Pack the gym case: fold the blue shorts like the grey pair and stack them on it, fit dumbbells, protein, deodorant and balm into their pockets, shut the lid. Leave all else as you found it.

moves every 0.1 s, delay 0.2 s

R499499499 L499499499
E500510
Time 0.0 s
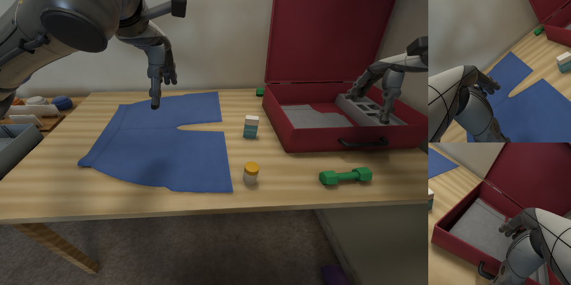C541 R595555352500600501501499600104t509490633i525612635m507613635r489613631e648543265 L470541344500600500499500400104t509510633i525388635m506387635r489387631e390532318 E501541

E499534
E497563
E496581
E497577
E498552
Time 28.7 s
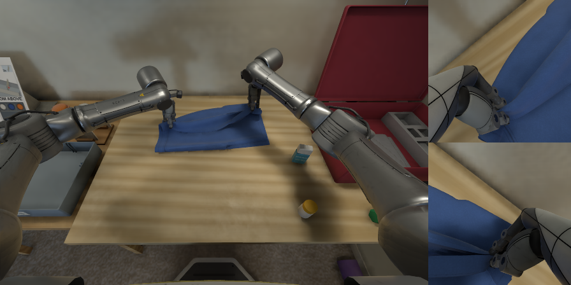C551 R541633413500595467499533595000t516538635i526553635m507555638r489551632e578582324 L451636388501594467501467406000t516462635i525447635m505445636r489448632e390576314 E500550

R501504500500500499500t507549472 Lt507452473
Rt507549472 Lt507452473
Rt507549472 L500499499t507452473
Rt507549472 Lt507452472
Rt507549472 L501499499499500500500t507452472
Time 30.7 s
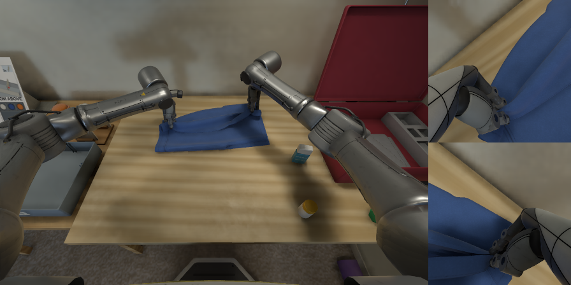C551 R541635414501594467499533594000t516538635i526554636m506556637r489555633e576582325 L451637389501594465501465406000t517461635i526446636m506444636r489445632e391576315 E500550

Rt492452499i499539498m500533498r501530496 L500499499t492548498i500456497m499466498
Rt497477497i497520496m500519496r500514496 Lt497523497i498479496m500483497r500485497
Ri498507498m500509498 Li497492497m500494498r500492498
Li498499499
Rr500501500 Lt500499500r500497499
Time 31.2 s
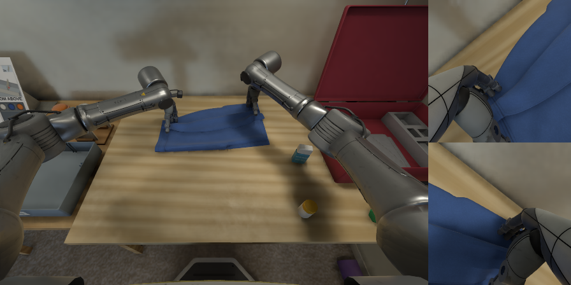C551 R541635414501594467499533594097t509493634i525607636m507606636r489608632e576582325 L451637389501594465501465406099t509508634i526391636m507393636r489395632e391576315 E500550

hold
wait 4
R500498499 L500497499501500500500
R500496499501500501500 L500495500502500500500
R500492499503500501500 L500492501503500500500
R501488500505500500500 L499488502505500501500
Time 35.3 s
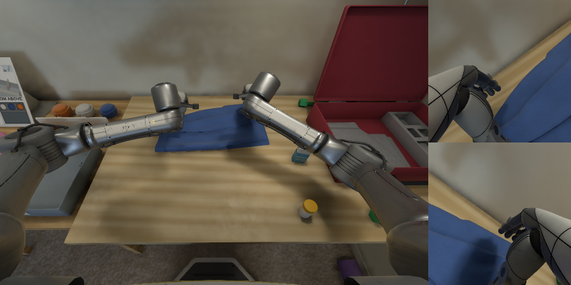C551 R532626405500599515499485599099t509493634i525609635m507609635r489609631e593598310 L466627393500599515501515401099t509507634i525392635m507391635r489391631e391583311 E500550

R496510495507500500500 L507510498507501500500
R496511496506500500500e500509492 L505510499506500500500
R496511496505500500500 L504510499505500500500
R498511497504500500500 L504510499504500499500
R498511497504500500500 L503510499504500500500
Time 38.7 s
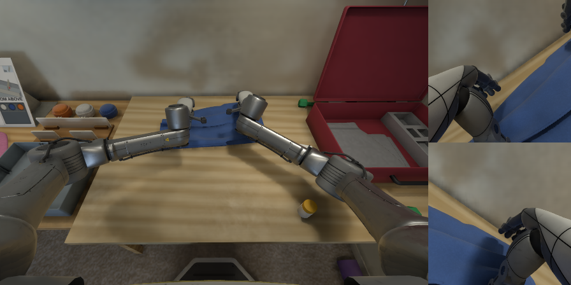C551 R528638418499594534499466594100t509493634i525609635m507609635r489609631e585607307 L471639405500594534501534406100t509508634i525392635m507391635r489391631e399594310 E500550

R500499513 L500500510
R500498511 L500499510
R500498509t500501501 L500499509t500497501
R500499507 L501500506
R500499505t500500501 L500500504
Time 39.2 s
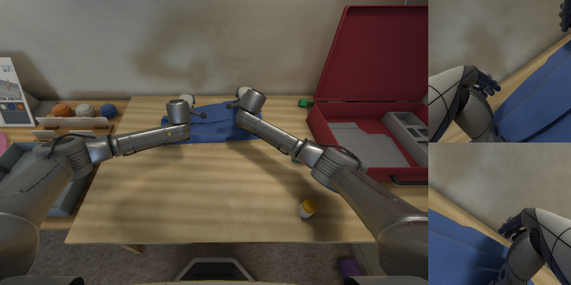C551 R528638425499594534499465594098t510495633i525609635m507609635r489609631e581603311 L470639411500594534501534406099t509507633i525392635m507391635r489391631e402593312 E500550

R500499503 L500500502
Rt500501500
hold
hold
hold
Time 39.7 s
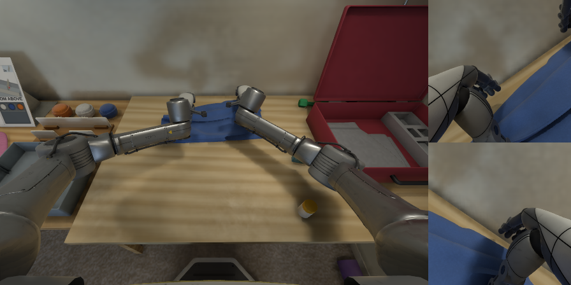C551 R528638427499594535499465594099t509494634i525609635m507609635r489609631e580602312 L471639412500594534501534406099t509507634i525392635m507391635r489391631e403593313 E500550

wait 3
R501497499499500499500t500503500i500497500m500497500r500497500 L499498498499500500500t501496500i500504500m500503500r500503500
R501495498497500499500t501505500i500495500m500495500r500495500 L499496497497500500500t501495500i500506500m500506500r500506500
R502493496493500500500r500495500 L500493496494500500500i500506500
R503492495490500500500t501504500i500496500m500495500r500495500 L501491495491501500500t500499500i500502500m500501500r500505500
R503493495489500500500t500511501i500494501r500494500 L500492496490501501500t500491501i500506501m500503500r500507500
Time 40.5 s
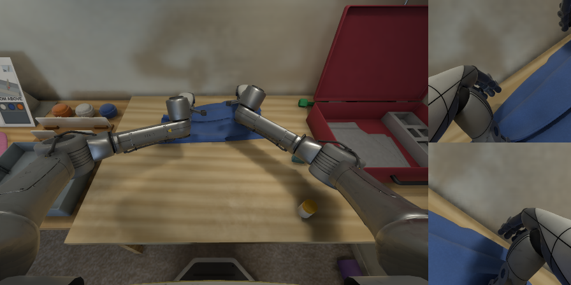C551 R528637426500595532499468595091t510498634i524605636m507605635r489606631e580601313 L470638412500595530501530405090t510502634i524397635m507395635r489395631e403592313 E500550

R502495496489500500500t500501500i500499500m500499500r500499500 L500495497489500501500t500498500i501500500m500502500r500501500e505483511
R502500498489500500500t500506500i500497500m500498500r500498500 L501499498489500500500m500502500
R502503499489500499500t499496499i500502499m499500500r500502500 L501502499489500500500
R502508499489500499500m500499500 L500506500490500500500i500499500
R502510499491500500500m500501500 L500508500491500500500
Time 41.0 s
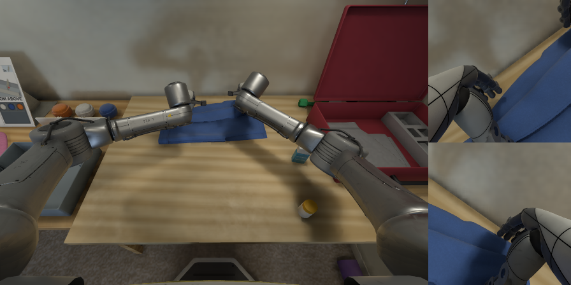C551 R530636424500599512499488599080t511504634i524600636m507601635r489601631e579595317 L471637410500599511500511401084t510499634i525399635m507398635r489398631e403584318 E500550

R501510499495500500500 L500510499494500500500
R500509499e494497503 L500509499
L500505499
R501500499
hold
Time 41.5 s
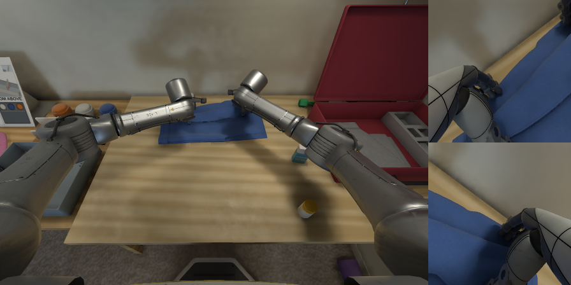C551 R530642424500600501499499600085t510501634i525602635m506602635r489602631e575591320 L471641409500600500500500400085t510500634i525398635m507398635r489398631e407583320 E500550

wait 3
R500500499 L500500498
R500501498 L500501498
R500501498 L500501499
R500501499 L500501499
R500502499 L500502499
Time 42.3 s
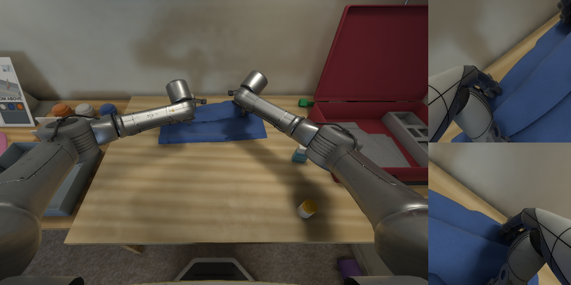C551 R530642424500600501499499600085t510501634i525602635m506602635r489602631e576591320 L471642409500600500500500400085t510500634i525398635m507398635r489398631e407583320 E500550

L500502499
R500502498 L500501499
L500501499
R500501499t500499500 L500502499
Rm500499500
L500501499
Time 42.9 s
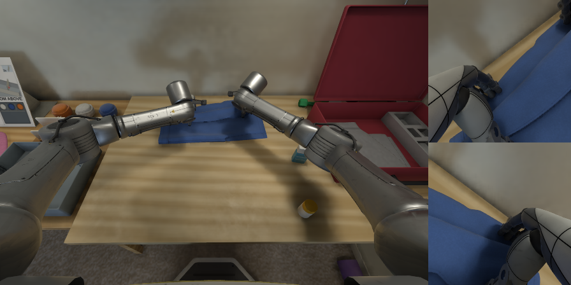C551 R530643424500600501499499600085t510501634i525602635m506602635r489602631e575592320 L471643410500600500500500400085t510500634i525398635m507398635r489398631e408584320 E500550

hold
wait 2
R500502499499500500500 L500501499499500500500
hold
L500502499m500500501
R500501498
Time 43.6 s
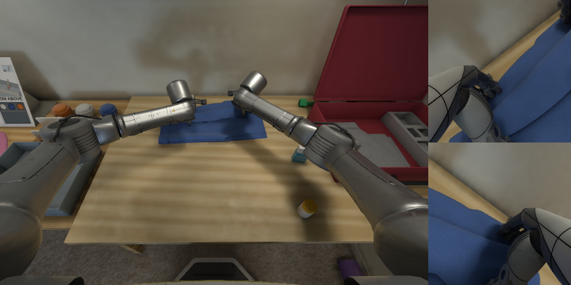C551 R530643424501600500499500600085t510500634i524602635m506602635r489602631e575591321 L471643410500600499500499400085t510500634i525398635m507398635r489398631e408584320 E500550

Rt500500501
hold
R500502499 L500502499499500500500
Rt500499500 Lm500499500
Rt500501500i500497500m500499500r500497500
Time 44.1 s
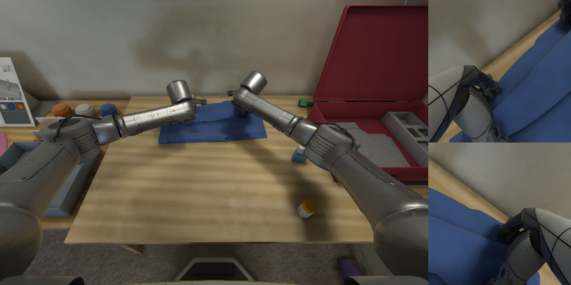C551 R530643424501600500499500600085t510501634i524602635m506602635r489602631e574591321 L471643410500600499500499400085t510500634i525398635m507399635r489398631e408584320 E500550

Rt500507500i500494501m500497500r500494500
Rt500513501i500491501m500495500r500494500
Rt500512500r500495500
Rt500508500i500496500r500496500
Rt499504500i500499500 Lt500501500i499499500m500498500r500499500
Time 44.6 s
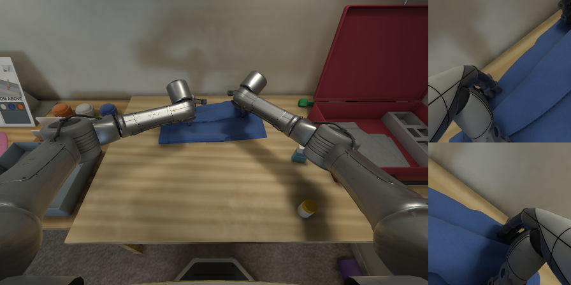C551 R530643424501600500499500600077t511504635i524596636m506599635r489597631e574591321 L471643410500600499500499400085t510500634i525398635m507398635r489398631e409584321 E500550

R501503498t499498500i500504500m500503500r500503501 L500501498t499505500i499495500m500493500r500495500
R501503497t498490500i500511500m500510500r500511501 L500501497t498510500i499491500m500489501r500492500
R501502495t498485499i500513500m500514500r500513500 L500502495t498512498i500491499m500486500r500492500
R500503492t498485498i500510500m500512500r500513499 L500502493t499510497i500492498m500488500
R500503490t498488497i500510498m500509500r500509499 L500502491i500499499m500490499r500497500
R501502489t499491497i501508498m500507500 L500501489m500493499
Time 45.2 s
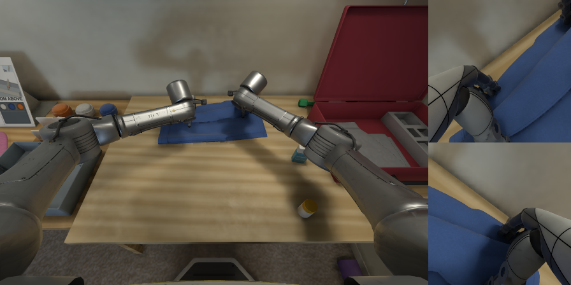C551 R530643423501600500499500600089t510500635i524604636m506605635r489603632e575592321 L471643409500600499500499400102t509508634i524389635m506391636r489390631e408584320 E500550

R501502487i501506498 L499501488t500499500i501498499
R500501485i501501499 L499501486t500497502m499500500
R500501484i500497501m500497501 L499501485t500496502m499502500
R500501485t500499500m500495501 L500501485m499503501
R501501486t500501500m500494501 L500501485t500497501i501497499m500504501
